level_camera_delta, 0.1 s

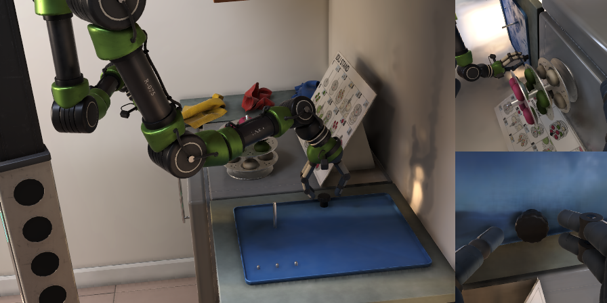R 201 805 1439, -1 100 0, -100 -1 5, 50, tips 0 -34 146, 12 32 147, -12 33 147. L -240 718 1756, 57 35 -74, 9 87 48, 126, tips 0 75 145, 12 -74 147, -12 -74 147. Base. Camera 1704, -3 42 91, 100 7 0

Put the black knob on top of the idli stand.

R501513501500500500501t500500500i500500500m500500500 L500500500500500500500 B500500500
